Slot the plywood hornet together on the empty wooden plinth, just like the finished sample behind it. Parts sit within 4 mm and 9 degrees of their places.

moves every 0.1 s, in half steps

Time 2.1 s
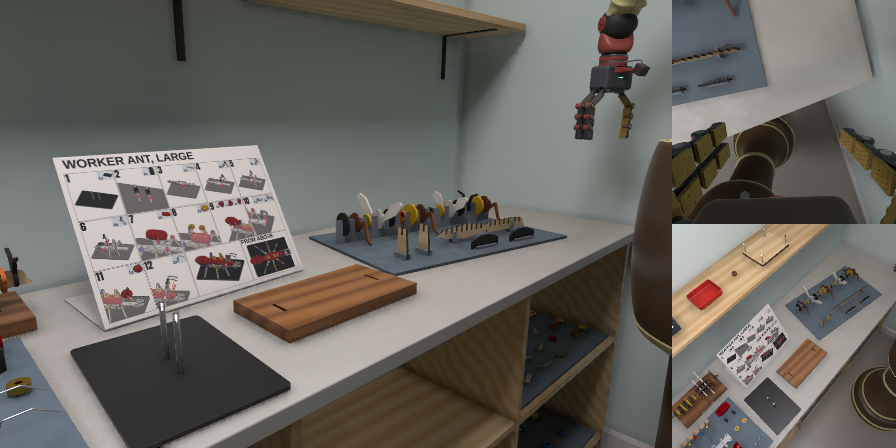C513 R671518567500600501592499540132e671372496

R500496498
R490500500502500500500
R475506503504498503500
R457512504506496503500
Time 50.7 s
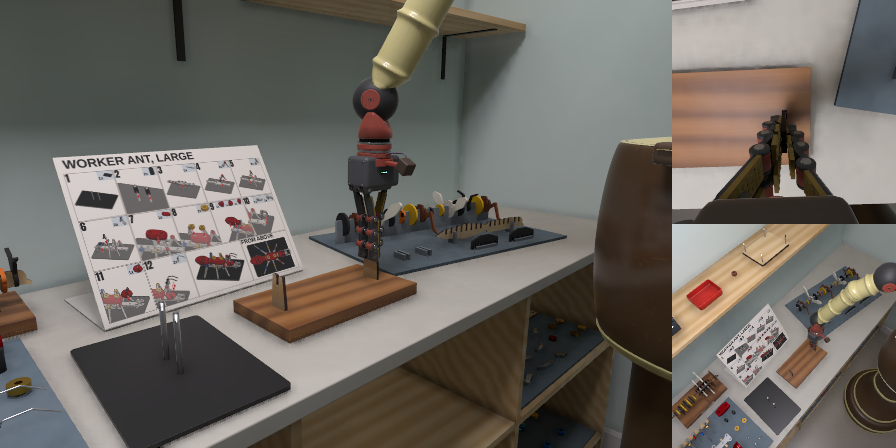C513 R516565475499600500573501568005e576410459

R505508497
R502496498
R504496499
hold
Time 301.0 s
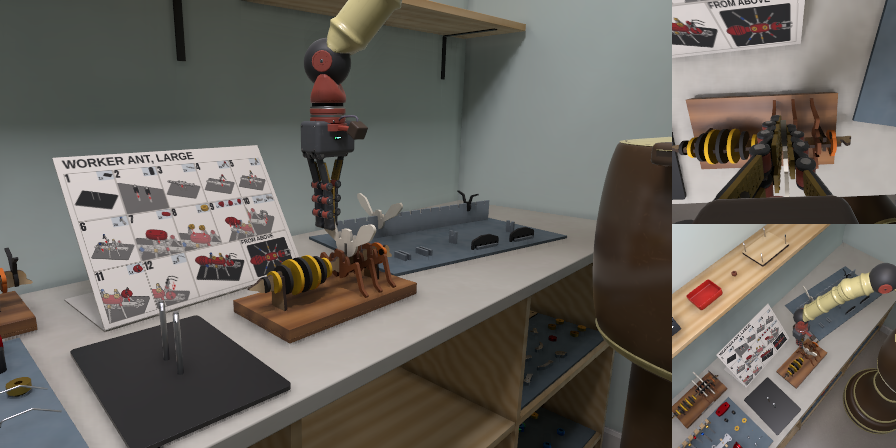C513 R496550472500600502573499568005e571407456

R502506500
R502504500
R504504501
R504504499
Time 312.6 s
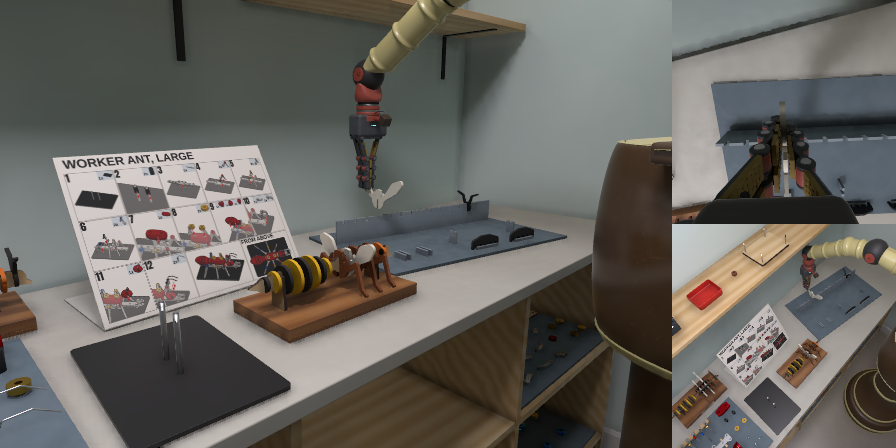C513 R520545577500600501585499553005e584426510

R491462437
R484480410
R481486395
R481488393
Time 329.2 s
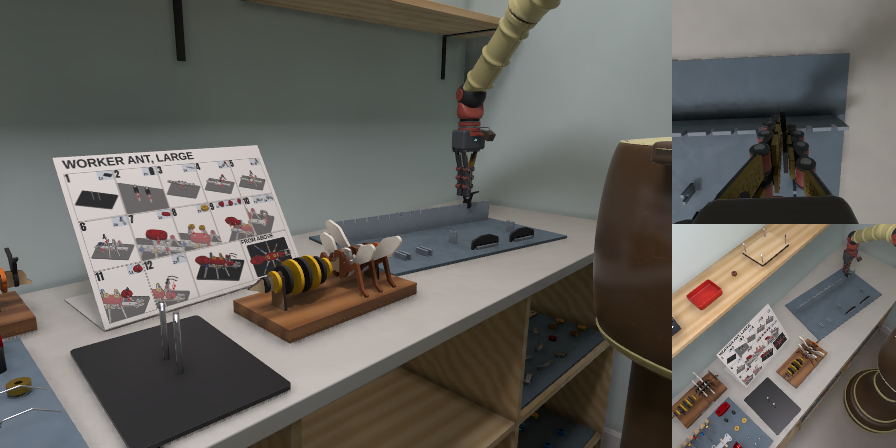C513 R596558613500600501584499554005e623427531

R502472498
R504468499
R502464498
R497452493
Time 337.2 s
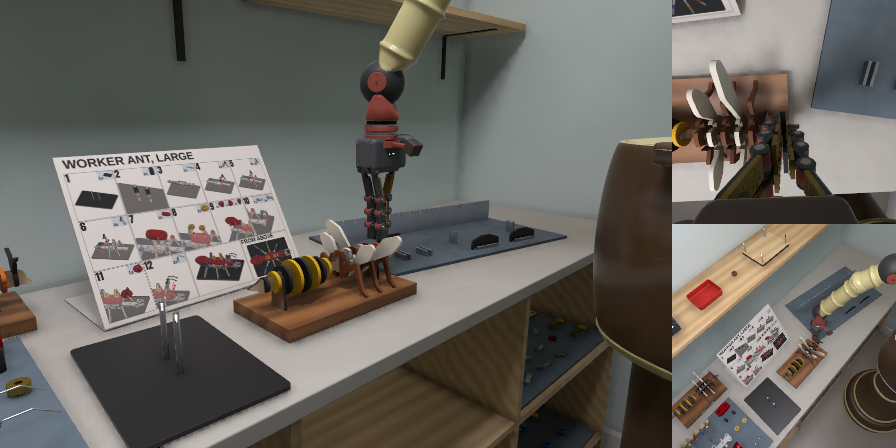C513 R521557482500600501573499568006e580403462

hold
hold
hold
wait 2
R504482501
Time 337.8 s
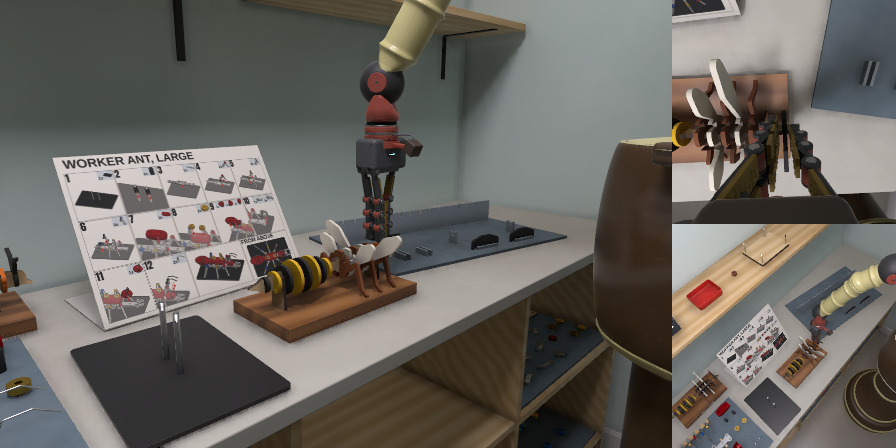C513 R521558482500600501573499568013e580403462

R502468500
R500454500
R502446498500498502507
R511440506500494500500
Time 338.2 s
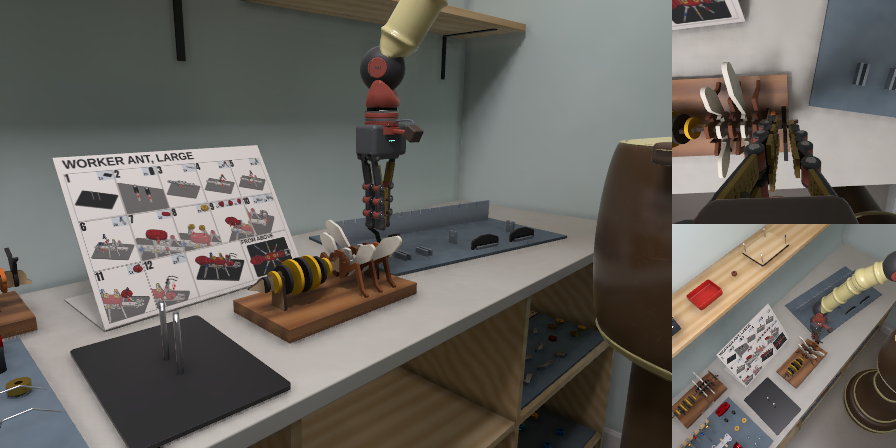C513 R521551482500600501573499568013e584398461

R525444517500488500500
R544468535500478500500
R562494548500468500500
R571510554500464498500
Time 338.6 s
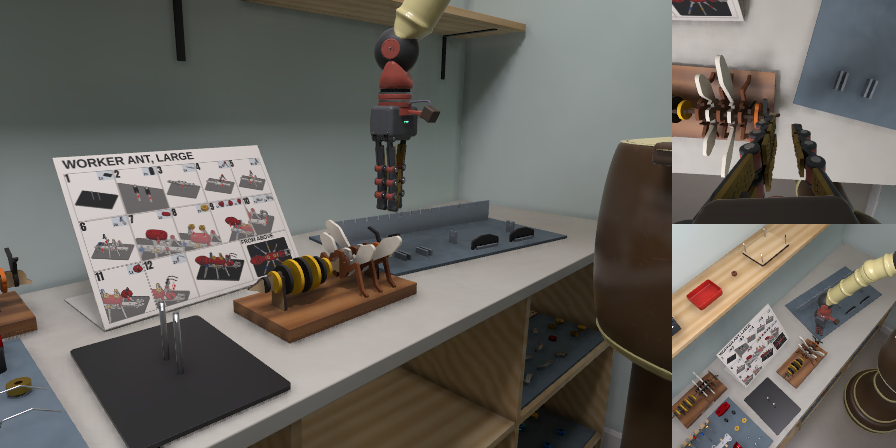C513 R529543488499600501562500578020e591392464

R570512552500464500500
R568512551500462500500
R568514551502462498500
R568514551502462498500
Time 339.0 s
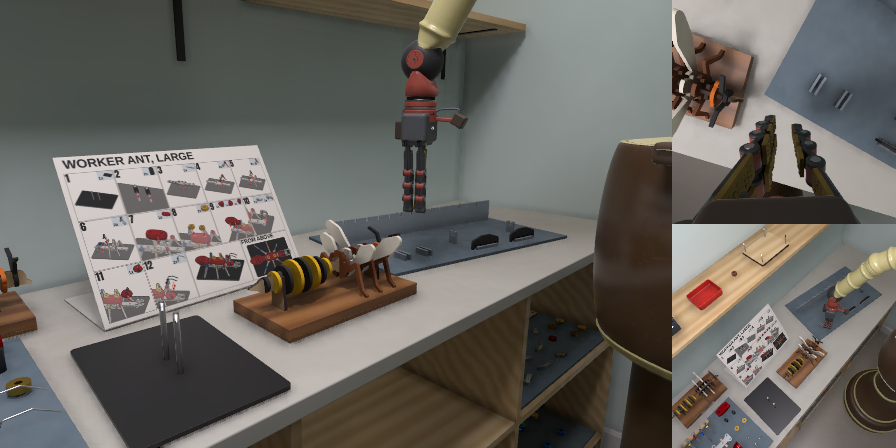C513 R543547500499600501539500592020e596392470

R568514551502464500500
R570516550500464500500
R570520552500464498500
R567518553502462498500
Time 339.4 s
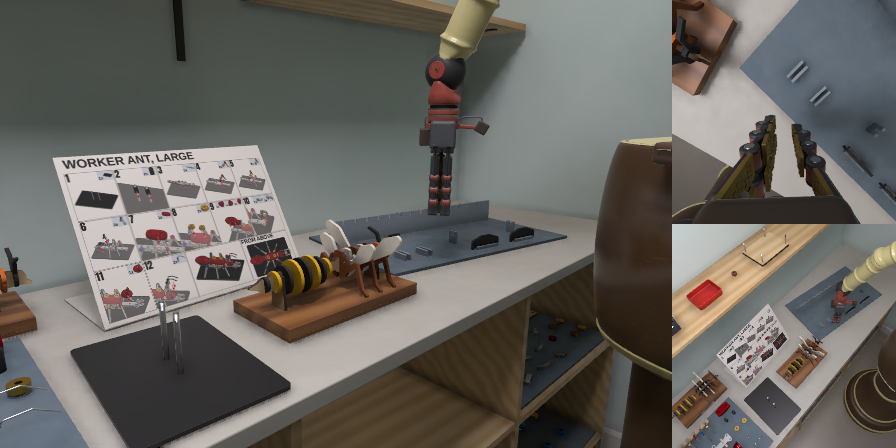C513 R557551511499600500514500599020e601392477

R565518555502462500500
R565516557502462500500
R567518557502464498500
R565520557502464498500
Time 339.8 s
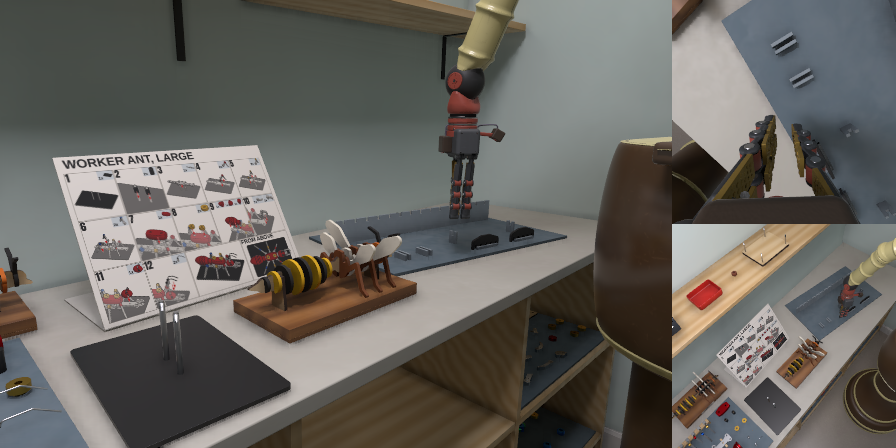C513 R570555523498600500487500599020e607395486

R565522557502462500500
R563522555500462500500
R561520552502464498500
R554518549502468498500
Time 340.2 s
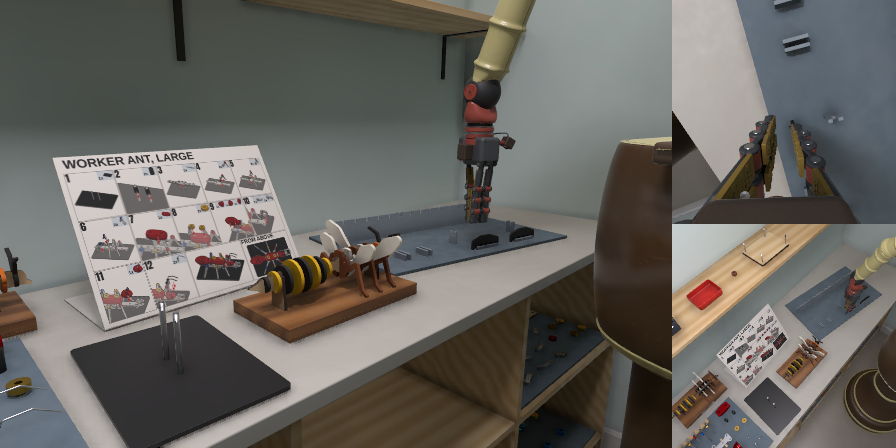C513 R583560534498600499461500592020e612398495

R547518541502472498500
R535514533502480500500
R524512523502490500500
R516510513502496500500
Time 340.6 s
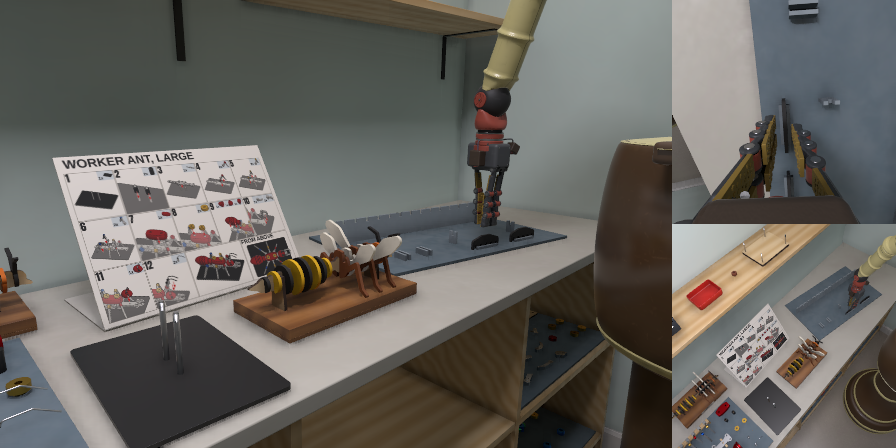C513 R590564542498600499448500585020e616402500

R511510506
R509510504500498498500
R510508502
R509504504
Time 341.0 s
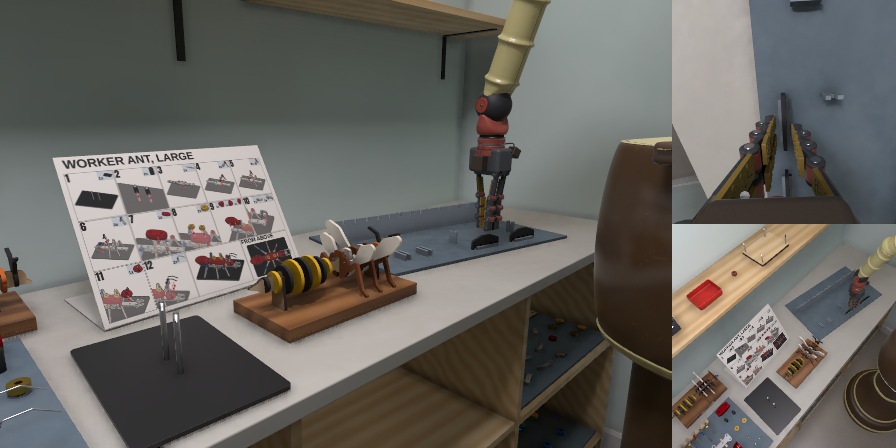C513 R592567543499600499446500584020e616404502

R508500501
hold
R502498498
hold
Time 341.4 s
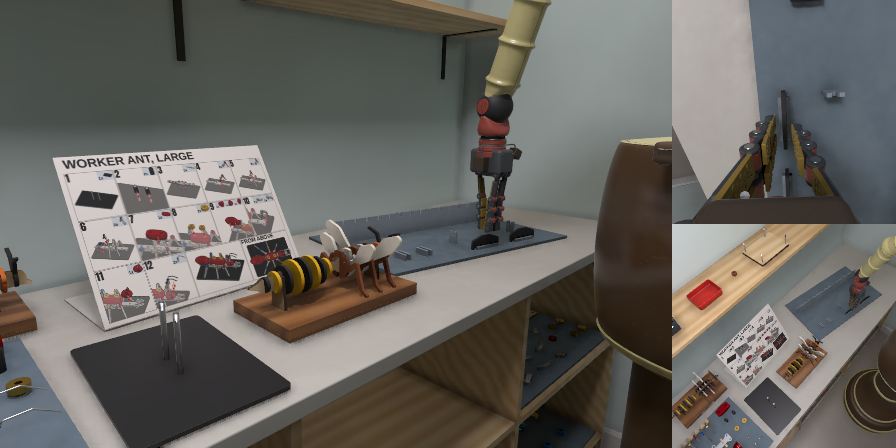C513 R593567543499600500447500584020e616404503

hold
hold
R504500499
R504504499
R502506498
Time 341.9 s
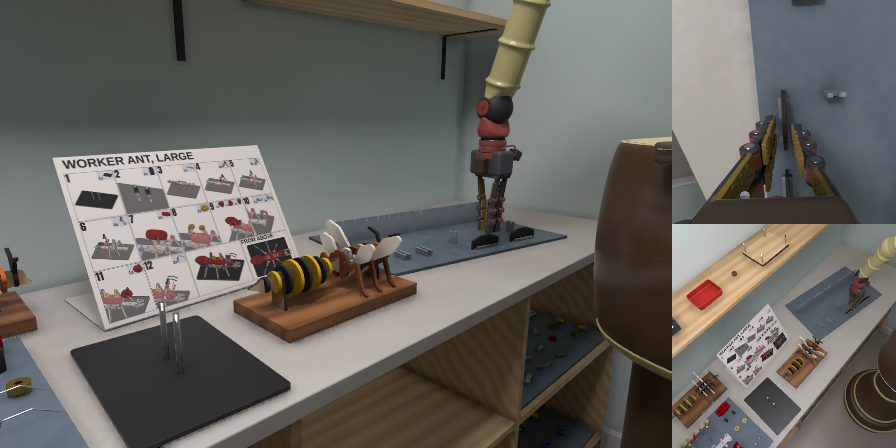C513 R593568543499600500447500584020e616405503

R500508500
R500510498
R501510496
R501508496
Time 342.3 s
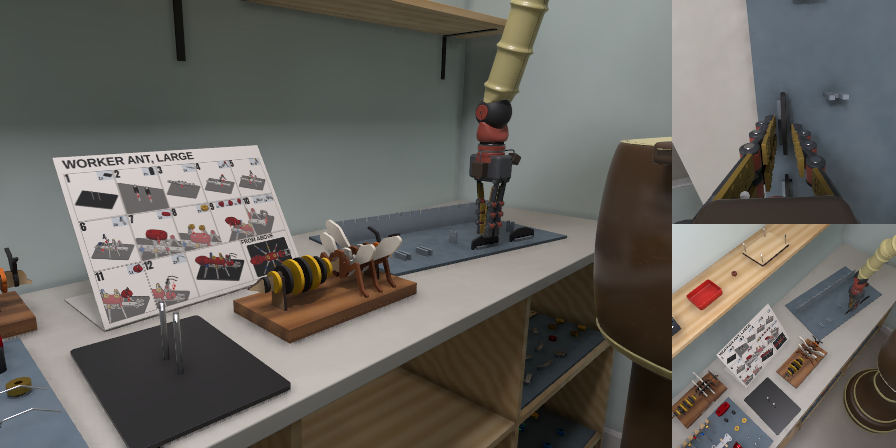C513 R592571543499600499447500585020e615407504

R500506498
R502504500
R502502500
hold
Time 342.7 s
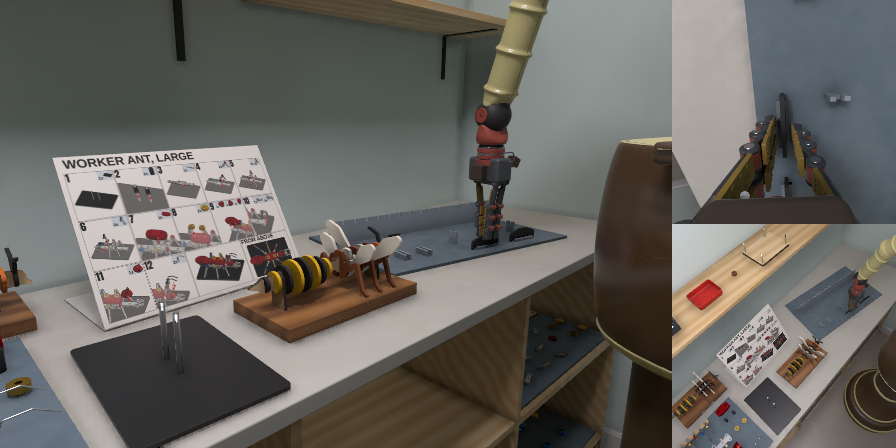C513 R592572543499600500447500585020e614408505

R502500498
hold
Re505508495
hold
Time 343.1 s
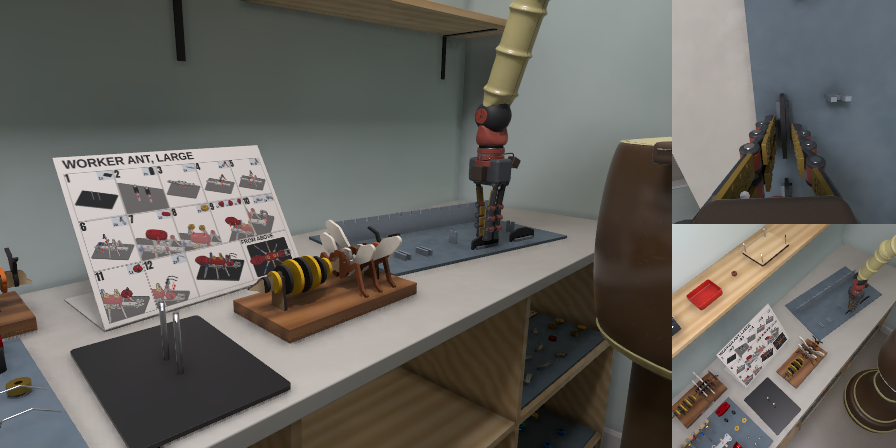C513 R592573543499600500447500584020e615409504

hold
hold
R502496498500500502480
hold
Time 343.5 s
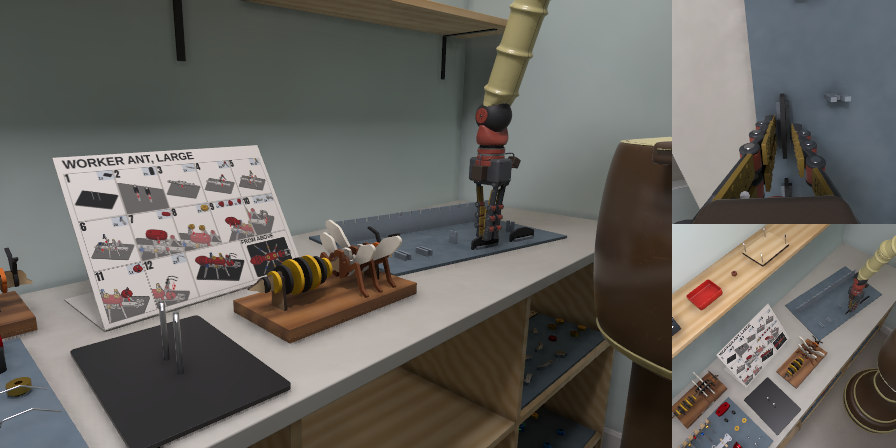C513 R592573543498600499447500585020e615409504

R502494498
hold
hold
R502498498
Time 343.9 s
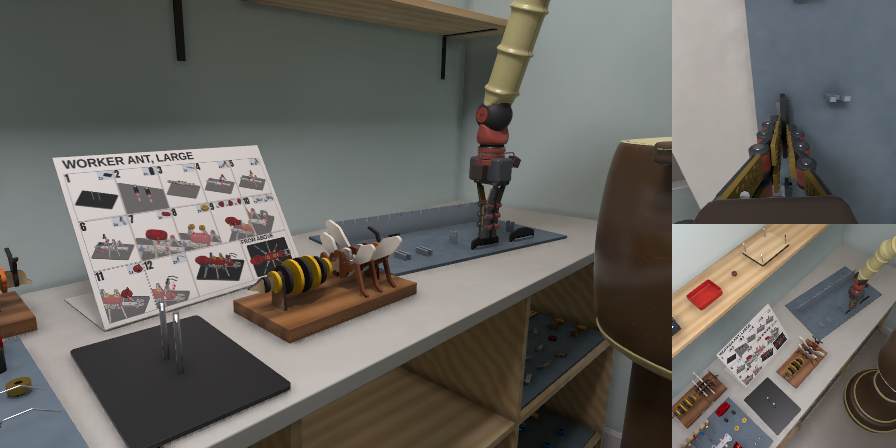C513 R592572543498600499447500585006e615408504

hold
hold
hold
hold
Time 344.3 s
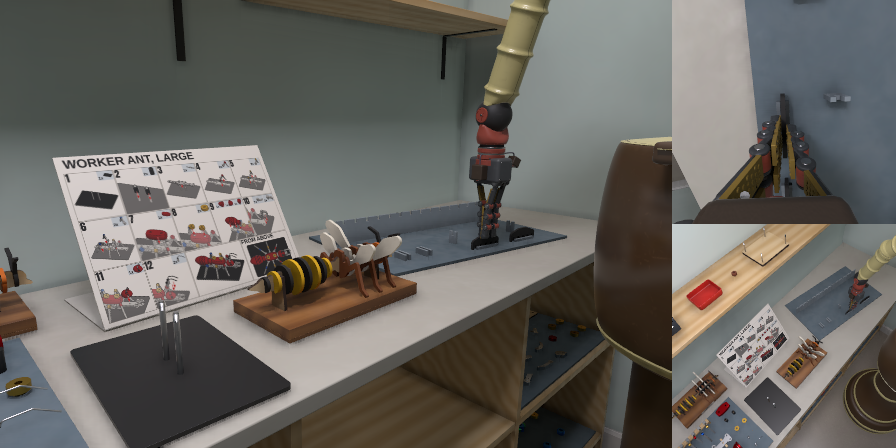C513 R592572543499600499447500585005e615408504

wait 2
R502494500
R502490500
R502486500
R500480498502500500500
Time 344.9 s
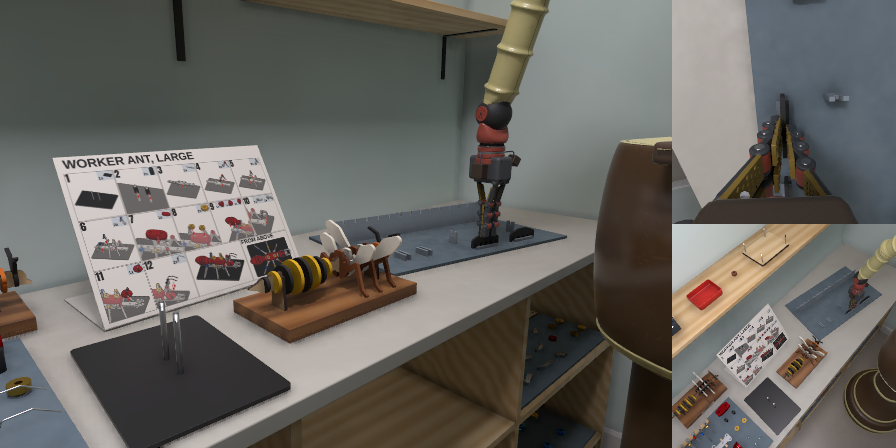C513 R592571543499600499446500584005e615407504

R500464498
R501450496
R491444492
R479446480
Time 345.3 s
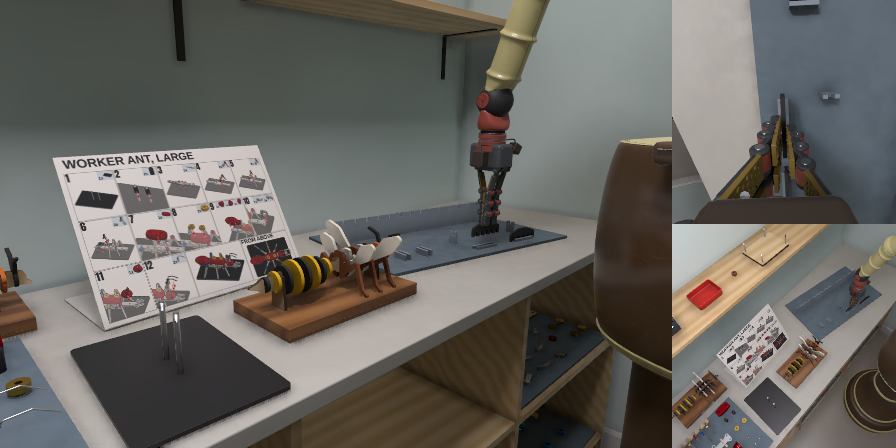C513 R591563542498600500447499585005e617401499

R456454463
R437462447
R428466440
R428466440
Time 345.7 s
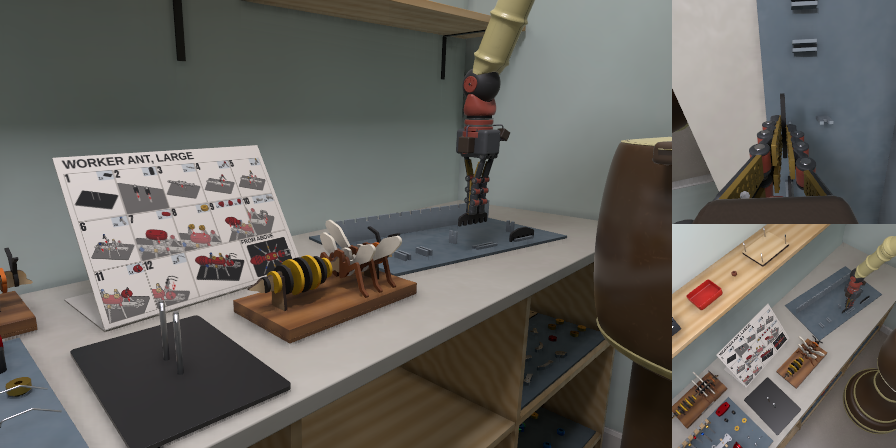C513 R579555533499600501446499584005e612395490

R428466440
R426468437
R425470435498498502500
R423472433
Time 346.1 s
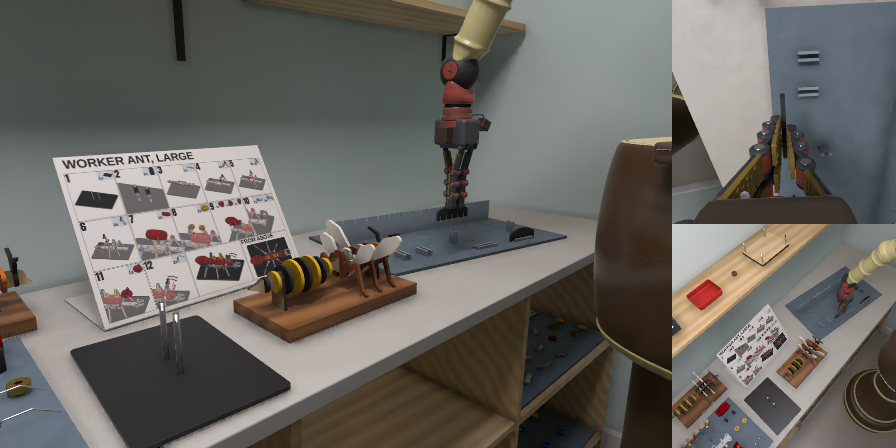C513 R564549520499600501446499584005e606391481

R419474432498496502500
R417478434498496502500
R416482436498494502500
R416484436498494502500
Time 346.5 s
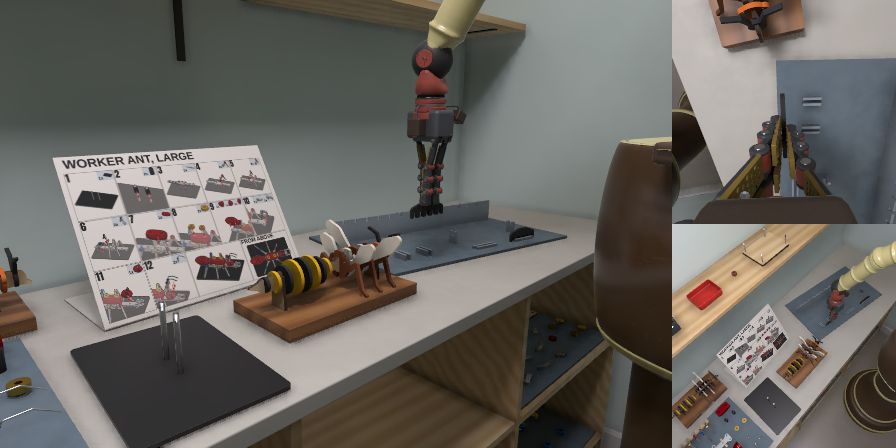C513 R546545507499600500444499583005e599391473

R419486432500494502500
R424488429500492502500
R426490425498492502500
R426492427498492502500
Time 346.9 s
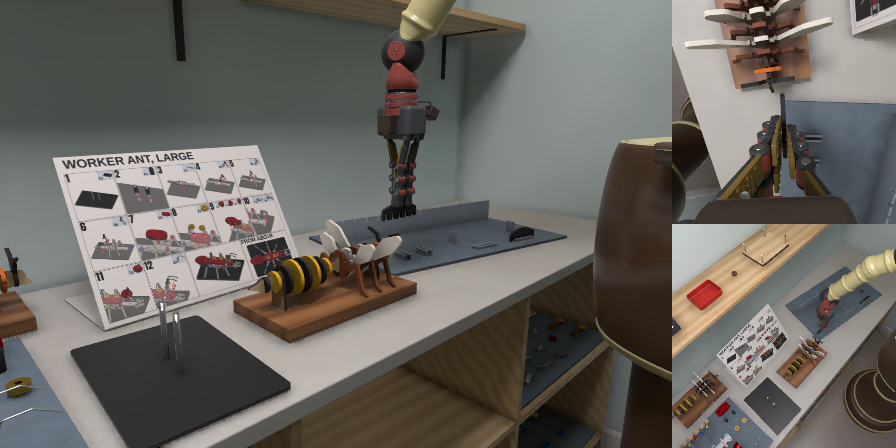C513 R530543492499600500439499580005e591392465

R426492429498492502500
R426494429500490502500
R426492429500490502500
R431496432498492502500
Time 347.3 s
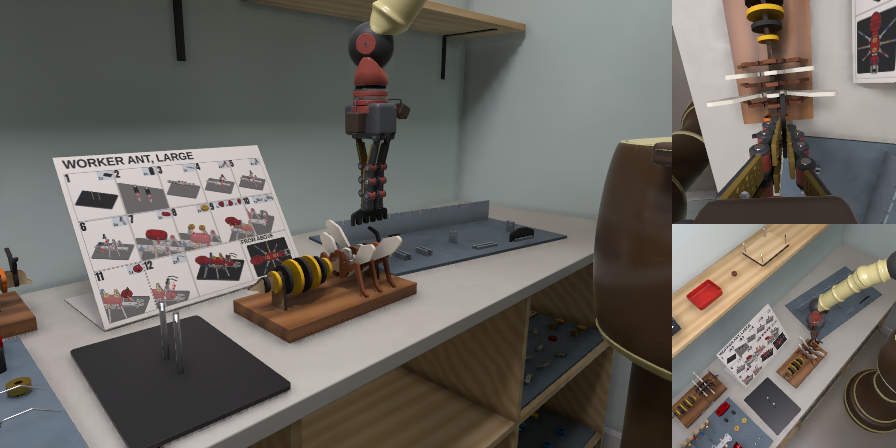C513 R514542478499600500434499575005e583395458

R452502450498494502500
R475510471
R490516486
R495516493
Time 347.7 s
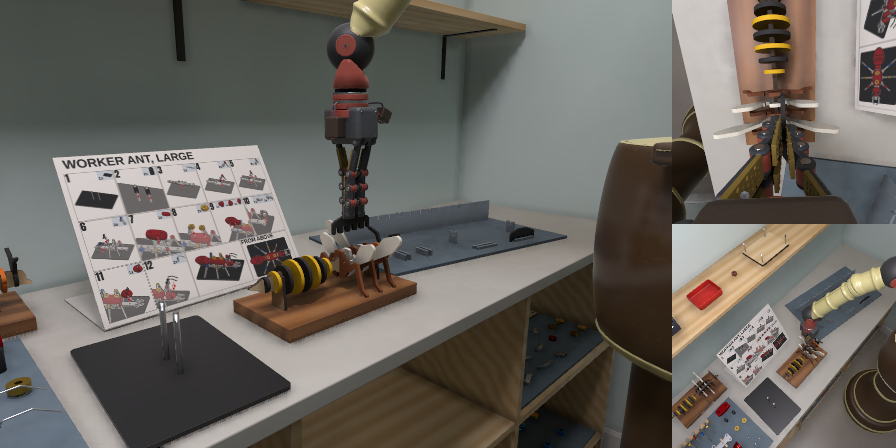C513 R506544470499600499432500574005e578399455

R497518495
R501518496
R503516496
R501510496
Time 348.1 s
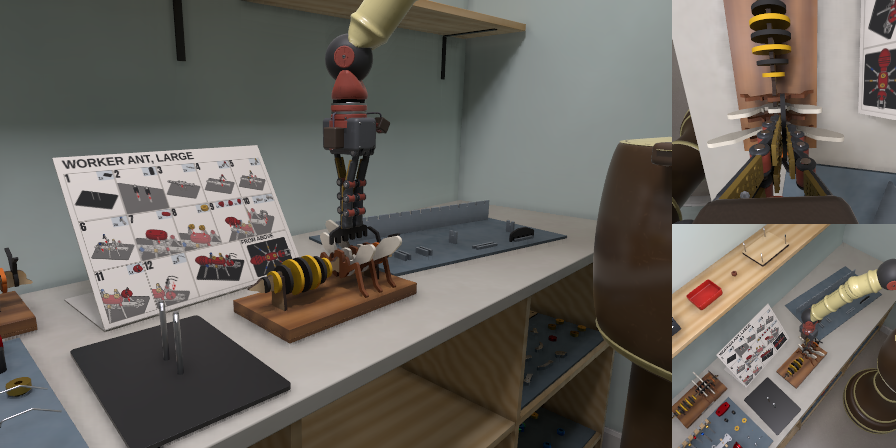C513 R505548470499600499432500574005e576402455

R501504496
R502502498
hold
hold
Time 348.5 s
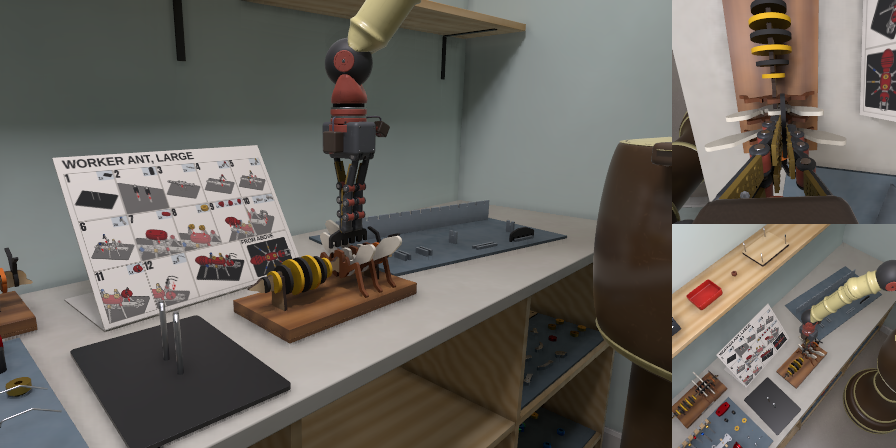C513 R505550469499600499432500574005e575403455

hold
R502496498
hold
R500498500500498500500
R502498502
R504498503500498502500
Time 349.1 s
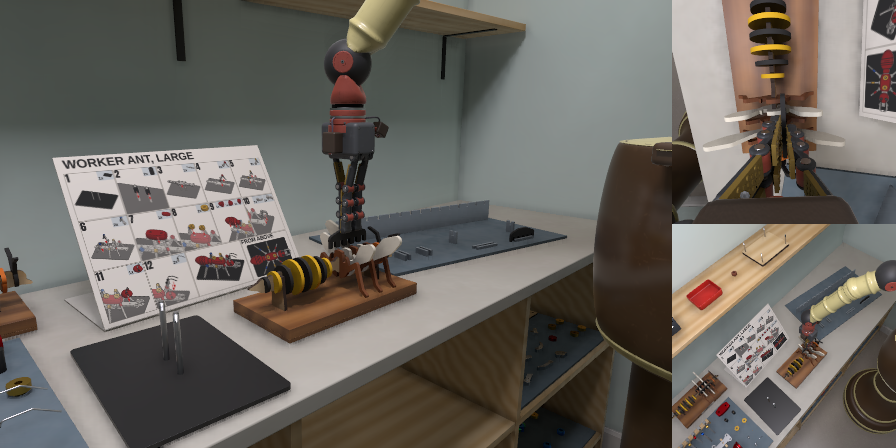C513 R505550470499600499432500573005e575403455

R504500501
R504500499
R504502499
R502502500
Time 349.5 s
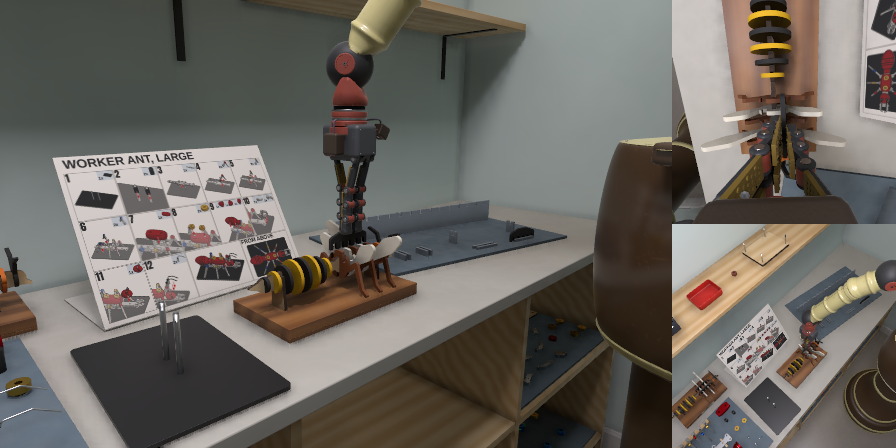C513 R505551470498600499431500573005e575403455

R502504500
R502502500
R502502498
R500502498
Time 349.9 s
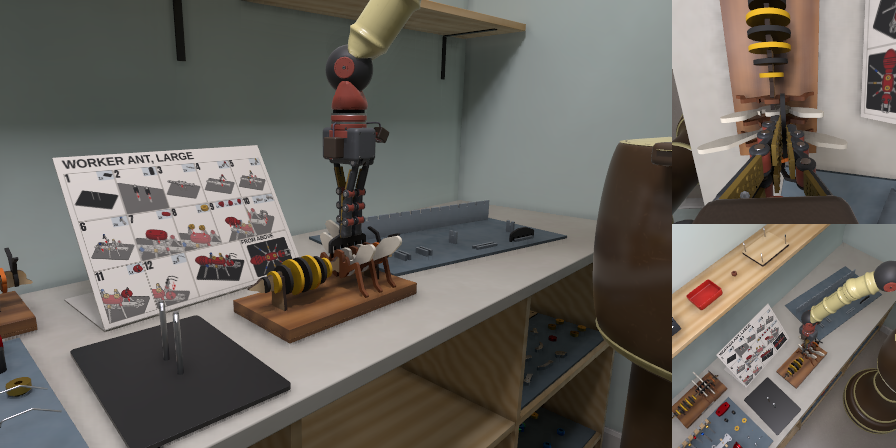C513 R505552470498600499431500573005e574404455

R502504498
R502504498
R504502499
R502502498
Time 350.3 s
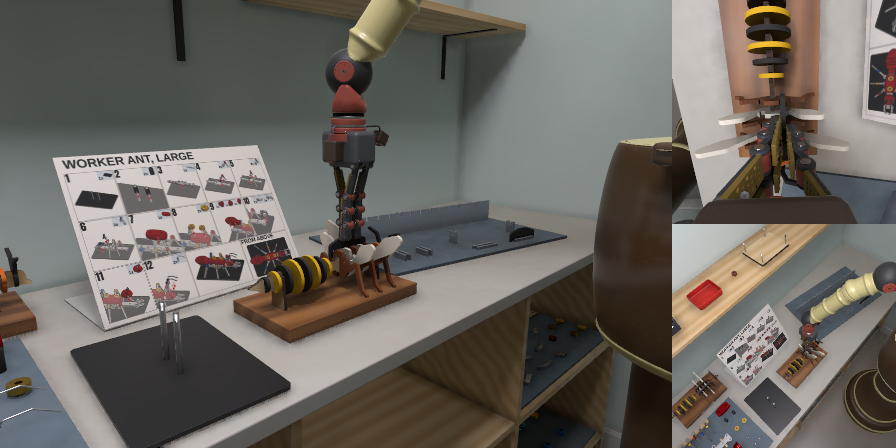C513 R505554470498600499431500573005e574405455

R504502499
R502504500
R502504498
R502504498
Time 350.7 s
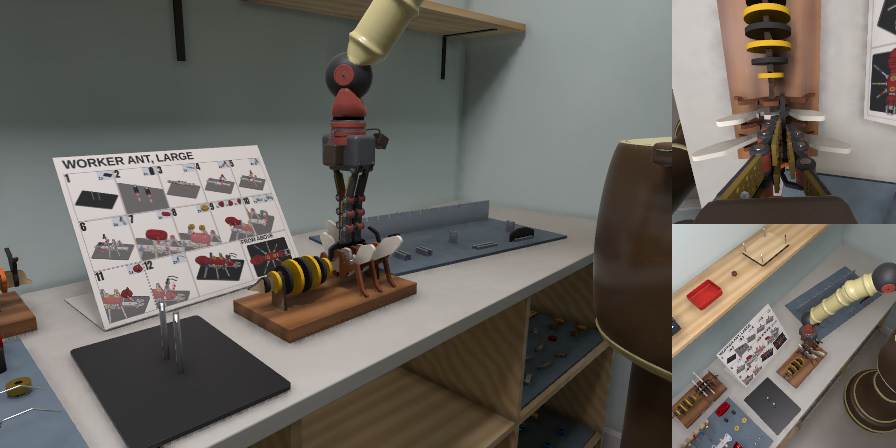C513 R505555470498600499431500573005e573406455

R502502498
R504502501
hold
hold
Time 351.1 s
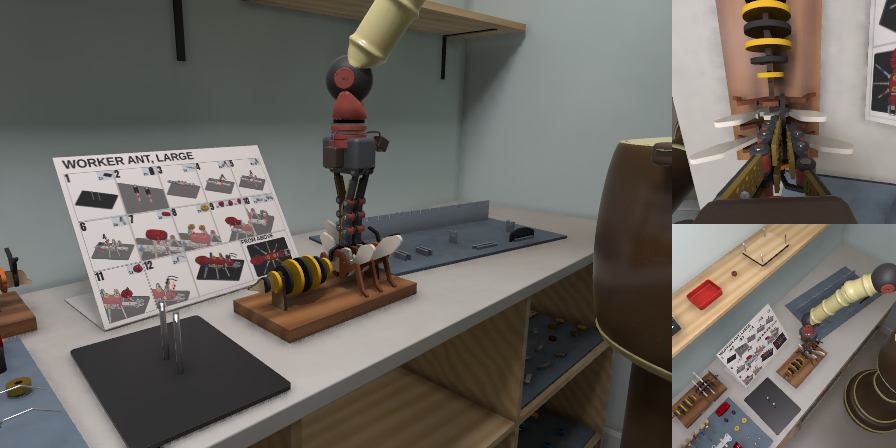C513 R505556470498600499431500573005e573407456

R502496498
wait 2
R502496498500500500514
R502496498500500500507
hold
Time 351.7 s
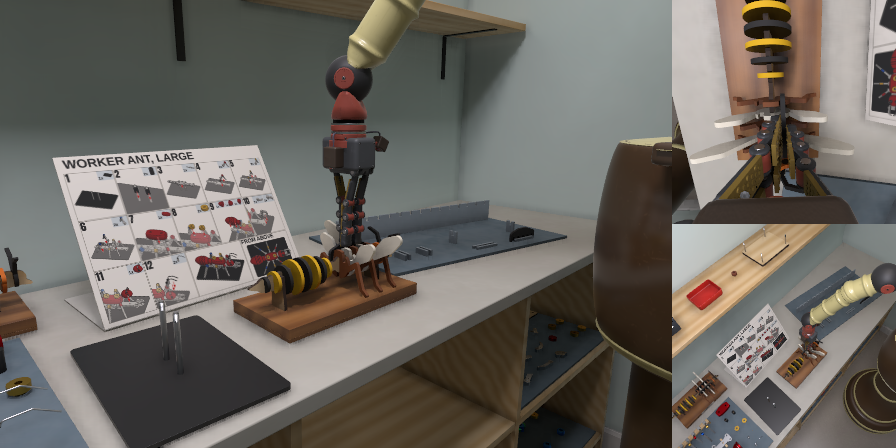C513 R505557470498600499431500573005e573407456

hold
hold
hold
hold
hold
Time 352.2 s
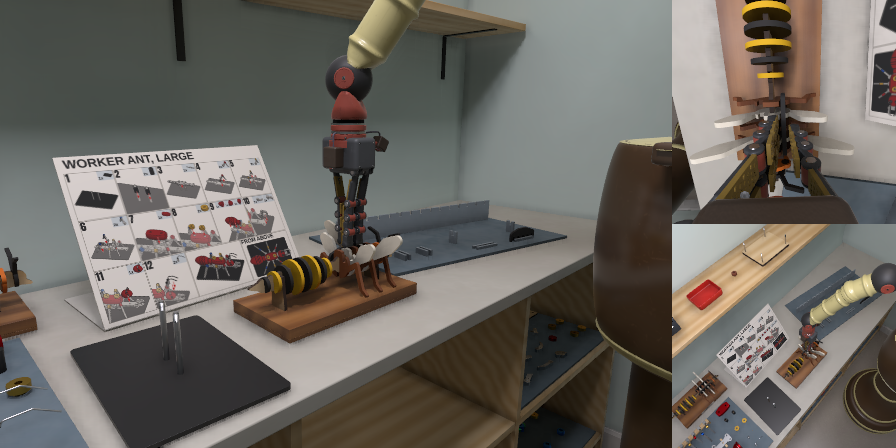C513 R505556470498600499431500573013e573407456

R502484500
R500470500
R500454500
R504446499
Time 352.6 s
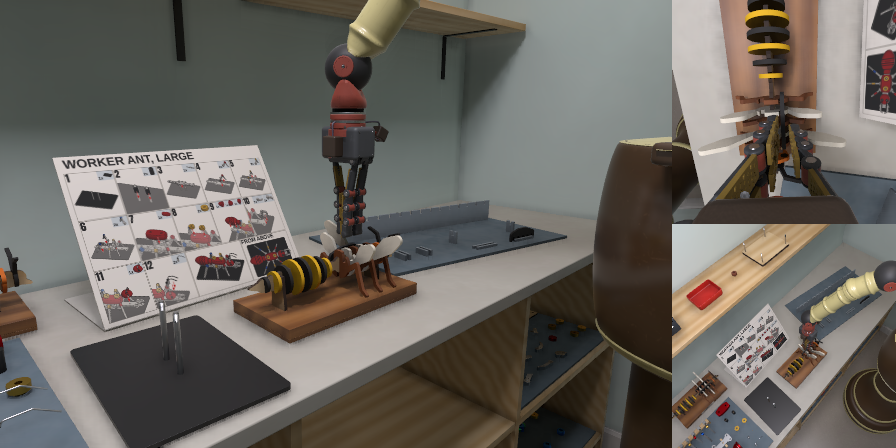C513 R505552470498600499431499573013e574404455

R510438502
R521438508500500498507
R540458524500502498500
R561480542
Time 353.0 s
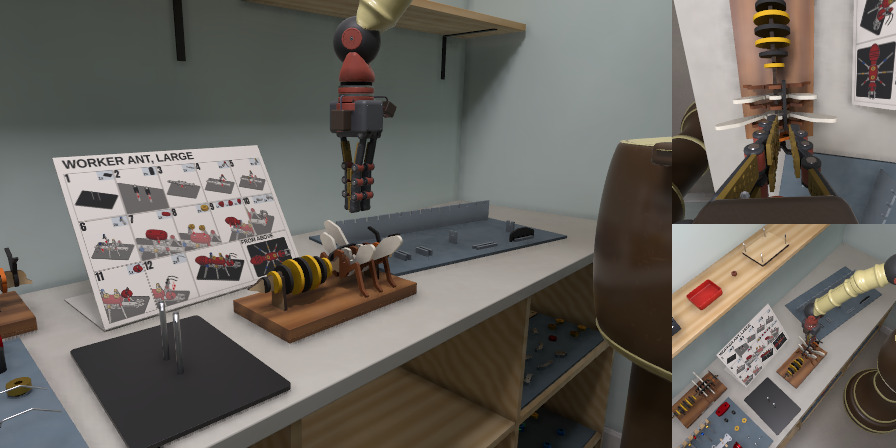C513 R510541474498600499432499573015e581396455

R579500557500504500500
R588506565500504500500
R589510568500504500500
R588512565500504498500
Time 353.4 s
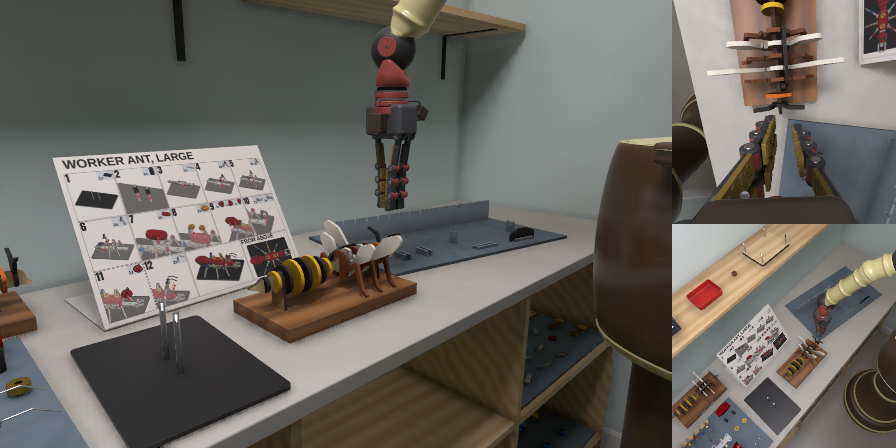C513 R527543487498600499434500575020e589392462

R584510563502504498500
R584510561502504498500
R586506565502504498500
R585506567502504498500
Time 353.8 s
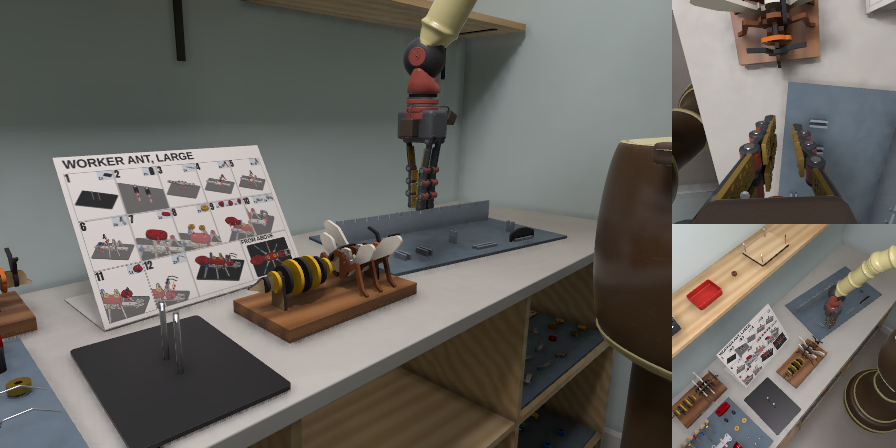C513 R545545501498600499436500577020e597390469

R585512567502504500500
R584516563500504500500
R584516561500504498500
R580512560502504498500
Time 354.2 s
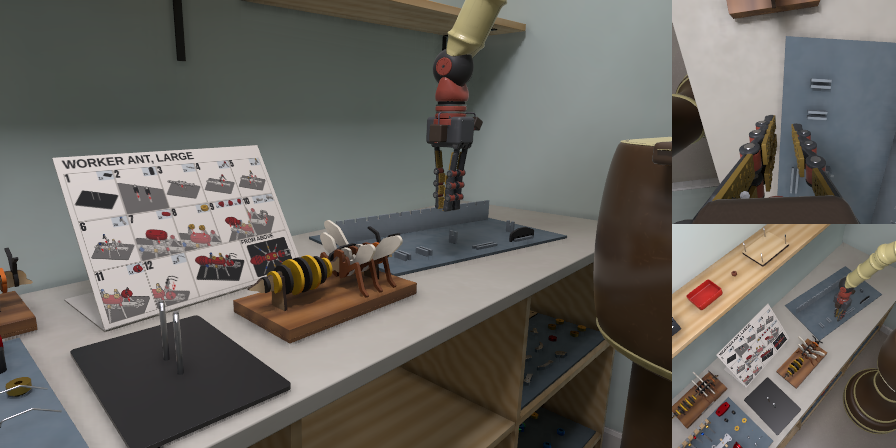C513 R562549514498600499438500579020e604390478

R582512562502504498500
R582510564502504498500
R582512562502504498500
R578512559502504498500
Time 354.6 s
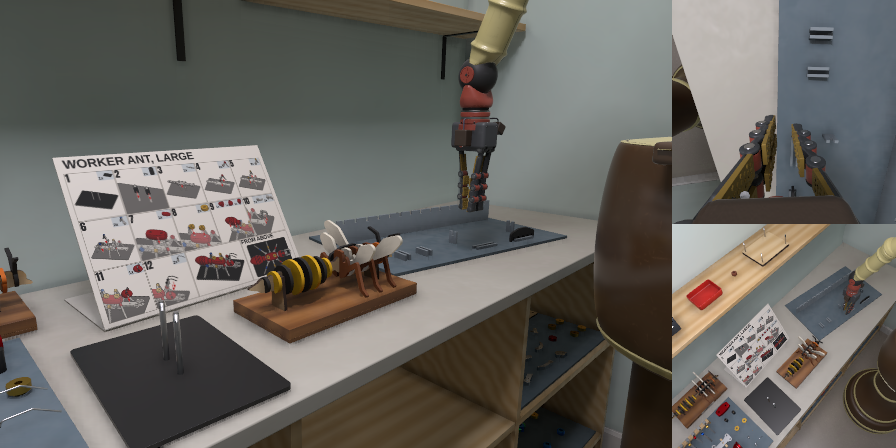C513 R578552527498600499441500580020e611391486

R576516559502504498500
R576516561502504498500
R580518560
R582516560500504498500
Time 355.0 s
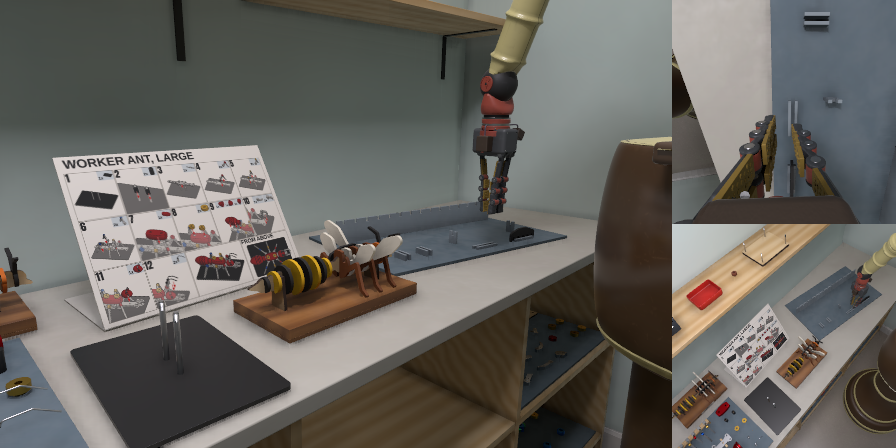C513 R594556539498600499443500582020e619394495

R580516562
R578516561502504498500
R580516562
R580512562502504498500
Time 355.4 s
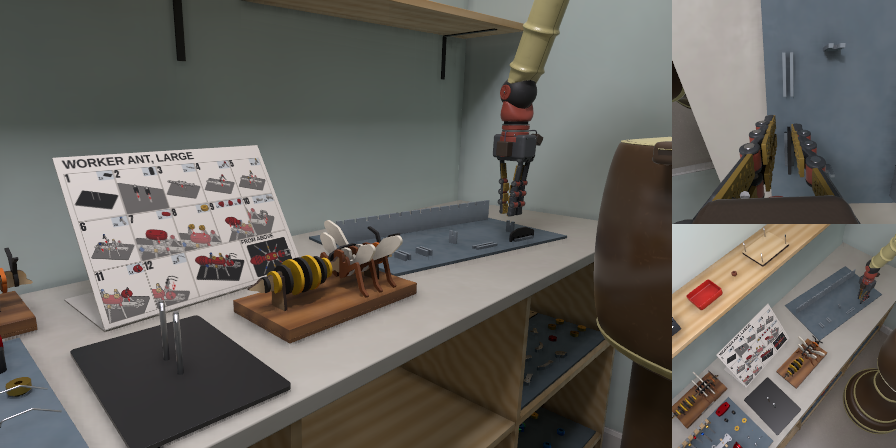C513 R610560552498600499445500583020e627398504

R573514558
R562516550502502500500
R544516535
R527514519502502498500
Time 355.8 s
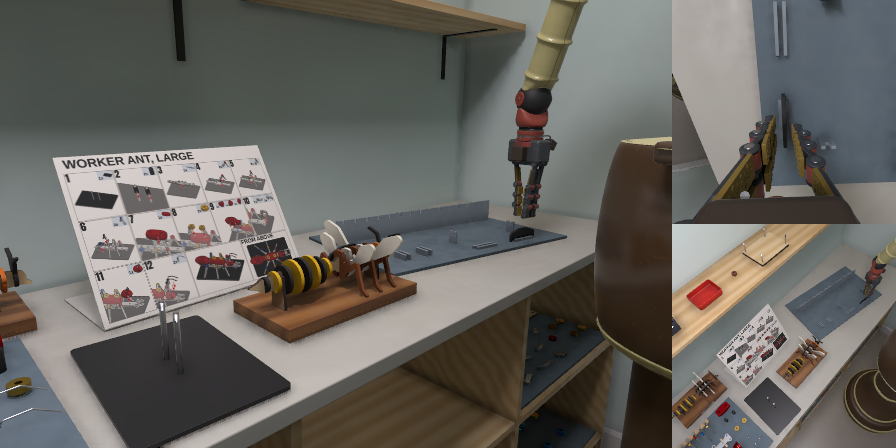C513 R622563561498600499446499584020e635402511

R517514509
R511514506
R509512506
R507508503
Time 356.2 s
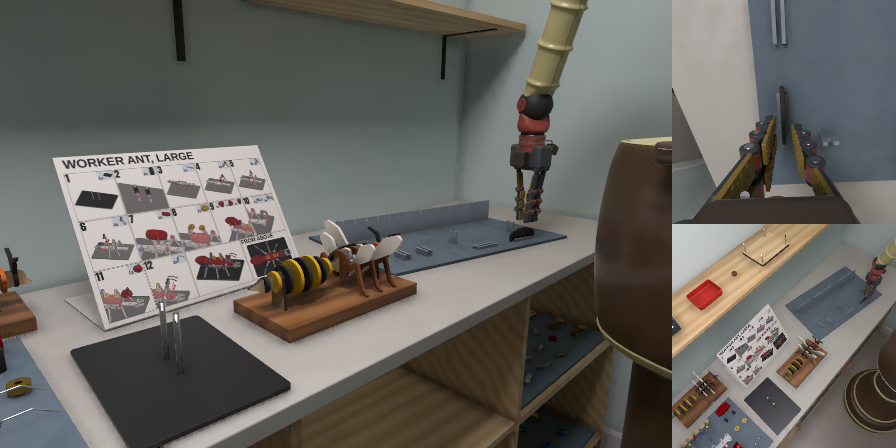C513 R624567563499600500447499585020e635405513

R506504501
R502502500
hold
hold
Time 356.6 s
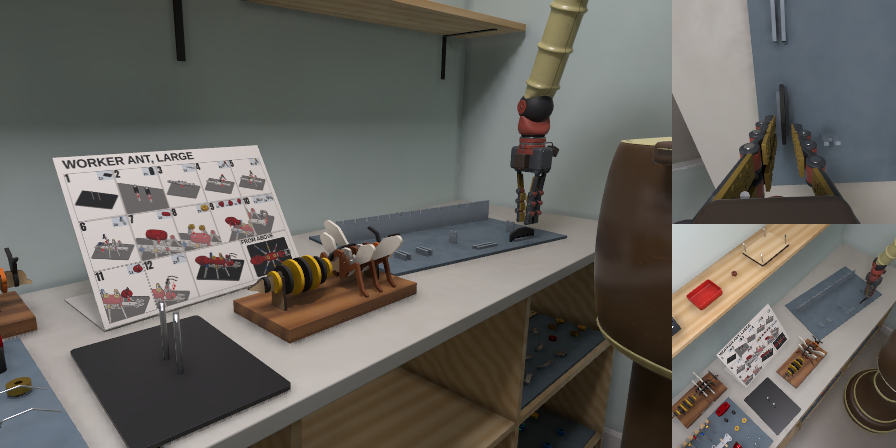C513 R624567563499600500447499585020e636406514

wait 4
R500498498
hold
hold
R500496498
hold
R500498498
R502502498
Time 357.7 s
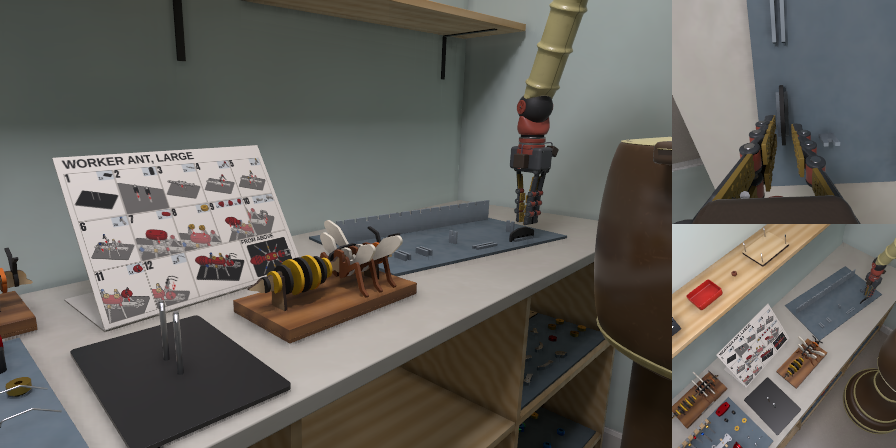C513 R624568563499600500447499585020e635406514

R502506498
R502508500
R500508500
R502508500
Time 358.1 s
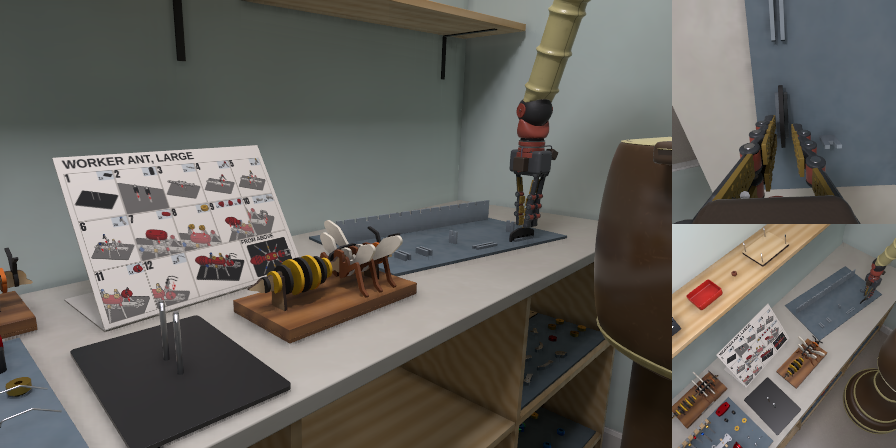C513 R624570564499600500447499585020e635408515

R502510498
R503508496
R503506496
R503502496
